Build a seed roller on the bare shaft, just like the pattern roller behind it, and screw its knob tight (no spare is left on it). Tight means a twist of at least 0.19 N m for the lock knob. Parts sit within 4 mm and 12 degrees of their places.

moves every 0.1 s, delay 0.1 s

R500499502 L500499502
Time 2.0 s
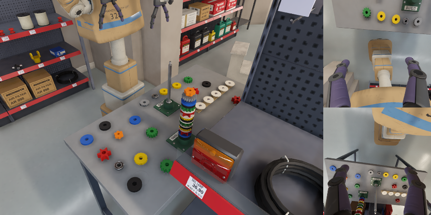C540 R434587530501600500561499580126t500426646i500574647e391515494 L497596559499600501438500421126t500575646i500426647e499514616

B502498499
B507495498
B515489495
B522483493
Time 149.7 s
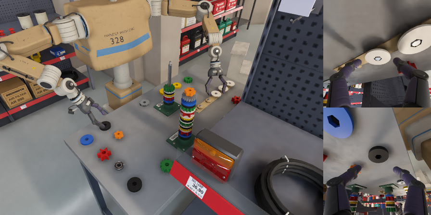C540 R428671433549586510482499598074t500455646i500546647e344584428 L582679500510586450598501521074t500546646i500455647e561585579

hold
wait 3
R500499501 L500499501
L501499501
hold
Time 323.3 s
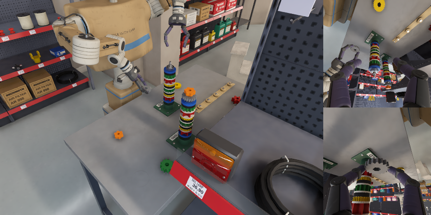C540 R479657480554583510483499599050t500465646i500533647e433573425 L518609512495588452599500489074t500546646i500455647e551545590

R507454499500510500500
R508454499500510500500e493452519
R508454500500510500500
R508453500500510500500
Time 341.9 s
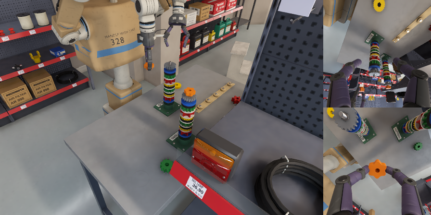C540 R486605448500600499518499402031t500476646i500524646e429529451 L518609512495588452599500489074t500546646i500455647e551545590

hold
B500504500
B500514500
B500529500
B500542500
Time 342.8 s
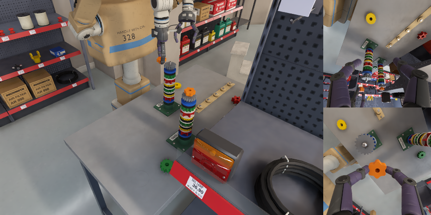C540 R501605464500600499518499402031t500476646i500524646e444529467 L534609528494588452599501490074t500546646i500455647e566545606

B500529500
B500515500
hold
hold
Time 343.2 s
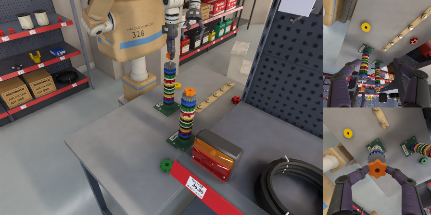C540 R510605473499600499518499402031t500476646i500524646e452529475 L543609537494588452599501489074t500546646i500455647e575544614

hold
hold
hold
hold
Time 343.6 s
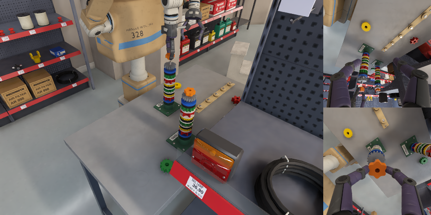C540 R509605472500600499518500402031t500476646i500524646e452529476 L542609536495588452599500489074t500546646i500455647e575545615

hold
hold
R498500500
R498501501
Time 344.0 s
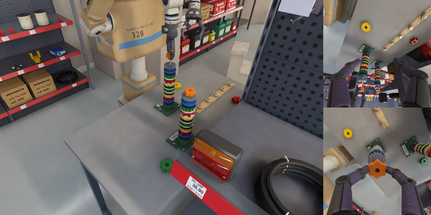C540 R510605472500600499518499402031t500476646i500524646e452529476 L542609536495588452599500489074t500546646i500455647e575545615

R498503501 L499499501
R498504501
R498503500
R498503500
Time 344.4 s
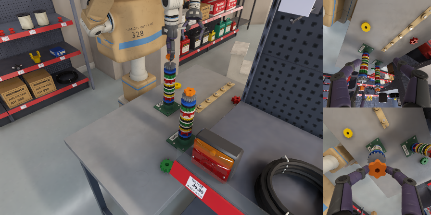C540 R510606472500600499518499402031t500476646i500524646e452530475 L542609536495588452599500489074t500546646i500455647e575545615

R498503500
R498503501
R498502501
R498502500
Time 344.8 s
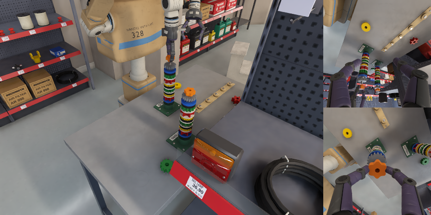C540 R510608472500600499518499402031t500476646i500524646e453530474 L542609536495588452599500489074t500546646i500455647e575545615

hold
R498501500
R498501500
R498502500
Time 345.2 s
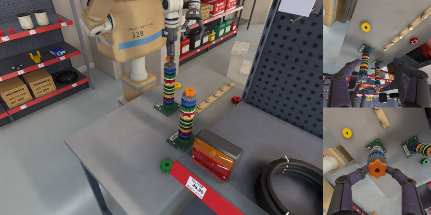C540 R510609472500600499518500402031t500476646i500524646e453531474 L542609536495588452599500489074t500546646i500455647e575545615

R498502500
R498501500
R498501500
R498501500
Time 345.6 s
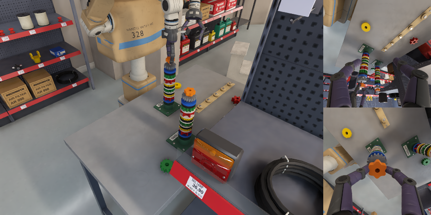C540 R510610472500600499518499402031t500476646i500524646e453531473 L542609536495588452599500489074t500546646i500455647e575545615

R498502500
R498502500
R498499500
hold
R498499500
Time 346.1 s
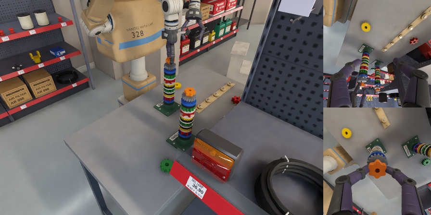C540 R510611472500600499518499402031t500476646i500524646e453531473 L542609536495588452599500489074t500546646i500455647e575545615

hold
hold
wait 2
R498499500500505500500
R498500500500513500500
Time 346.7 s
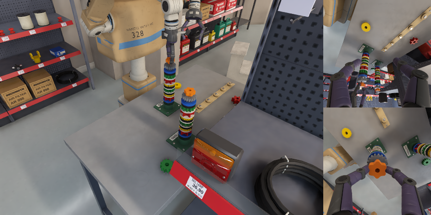C540 R510611472500600499518499402031t500476646i500524646e453531473 L542609536495588452599500489074t500546646i500455647e575545615

R498500500500522499500
R498500500500529499500
R498500500500534500500
R498500500500538500500
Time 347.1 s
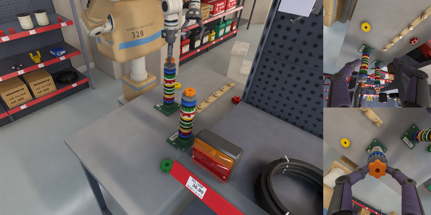C540 R510611473500600500485500401031t500476646i500524646e453533471 L542609536495588452599500489074t500546646i500455647e575545615

R498500500500541500500
R498500500500541500500
R498500500500541500500
R498500500500541500500
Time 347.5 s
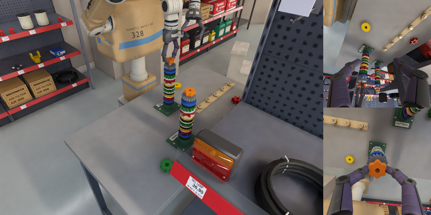C540 R510611473500600500434500425031t500476646i500524646e454535469 L542609536495588452599500489074t500546646i500455647e575545615

R498499500500540500500
R498500500500541500500
R498500500500540500500
R498500500500541500500
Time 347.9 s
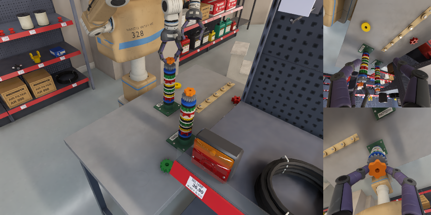C540 R510611473500600500404500473031t500476646i500524646e456538468 L542609536495588452599500489074t500546646i500455647e575545615

R498500500500541500500
R498499500500542500500
R498499500500541500500
R498500500500541500500
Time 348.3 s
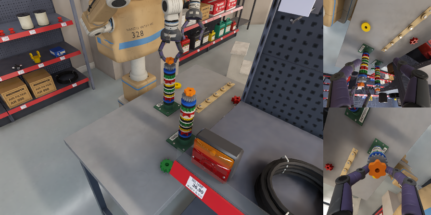C540 R510611473500600500405500531031t500476646i500524646e456538467 L542609536495588452599500489074t500546646i500455647e575545615

R498500500500541500500
R497500500500540499500
R497499501500541499500
R498500500501541500500
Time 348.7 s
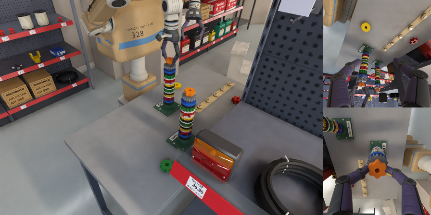C540 R510611473500600500437500577031t500476646i500524646e456539467 L542609536495588452599500489074t500546646i500455647e575545615

R499500500501541500500
R498499500500541500500
R497500501500541500500
R498500500500541500500
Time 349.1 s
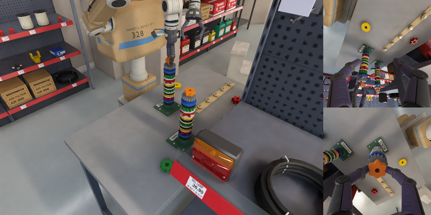C540 R510611473500600500490500599031t500476646i500524646e456539467 L542609536495588452599500489074t500546646i500455647e575545615

R498499500500542500500
R498499500500542500500
R498500500500540500500
R498500500500541500500
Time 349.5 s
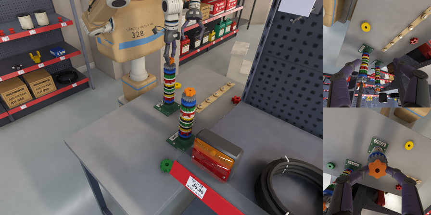C540 R510611472501600500547500588031t500476646i500524646e456538467 L542609536495588452599500489074t500546646i500455647e575545615

R498500500500540500500
R497500500500540499500
R497500500500540499500
R498499500500542500500
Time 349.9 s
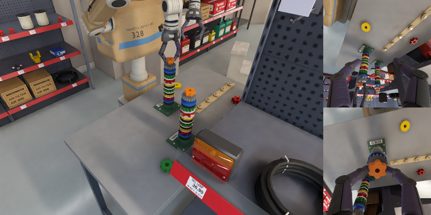C540 R510611472501600500587499549031t500476646i500524646e456539467 L542609536495588452599500489074t500546646i500455647e575545615

R498499500501541500500
R498500501501541500500
R498500501500541500500
R498500500500541500500
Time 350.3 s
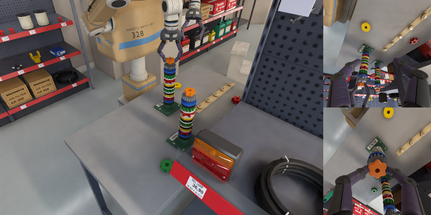C540 R510611472501600500600499493031t500476646i500524646e456539467 L542609536495588452599500489074t500546646i500455647e575545615

R498500500500539500500
R498499500500535500500
R498499500500525500500
hold
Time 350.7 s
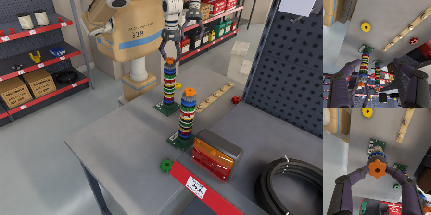C540 R510611472500600499583500444031t500476646i500524646e456539467 L542609536495588452599500489074t500546646i500455647e575545615

R498499500500503499500
hold
R498499500500500500500
hold
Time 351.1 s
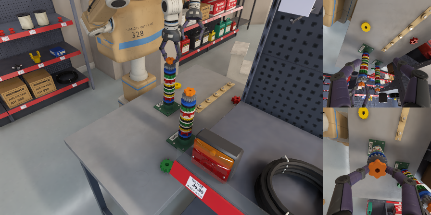C540 R510611472501600499579499439031t500476646i500524646e456539467 L542609536495588452599500489074t500546646i500455647e575545615

hold
Rt500513496i500480493
Rt500506498i500490497
Rt500499500i500500501
Rt500498500i500502500
Rt500496500i500504500
Rt500490500i500510500
Ri500510500
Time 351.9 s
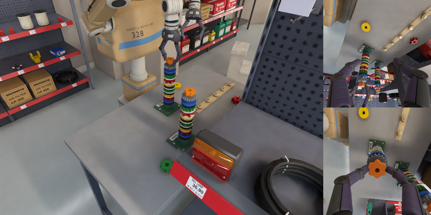C540 R510611472500600499580499439036t500473646i500527647e456539467 L542609536495588452599500489074t500546646i500455647e575545615

Ri500506500
Rt500498500
hold
hold
R498499500500495500500
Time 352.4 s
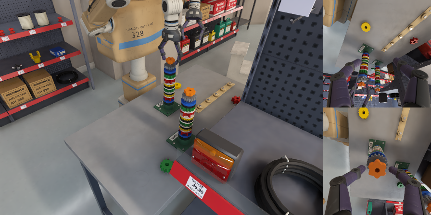C540 R510611472500600499580499439053t500465646i500535647e456539467 L542609536495588452599500489074t500546646i500455647e575545615

R498498500500488500500e498494505
R498498501500473500500e495487509
R497498501500458499500
R497498500500448499500
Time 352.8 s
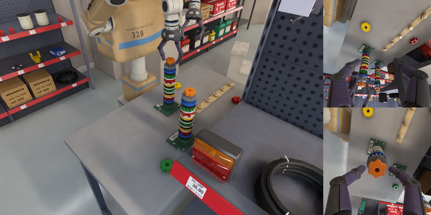C540 R510611472500600499590500456053t500464646i500535647e455536469 L542609536495588452599500489074t500546646i500455647e575545615

R498499500500443500500
R498499500500443500500e499492511
R499499500500443500500
R498499500500444500500
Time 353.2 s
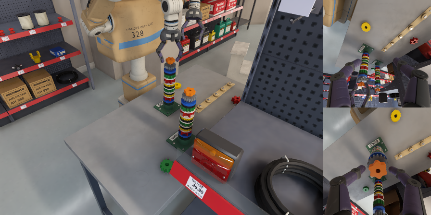C540 R510611472501600500595499531053t500464646i500535647e453532472 L542609536495588452599500489074t500546646i500455647e575545615

R498499501500444500500
R498499500500444499500
R498499500500444499500e497491510
R498498500500443500500
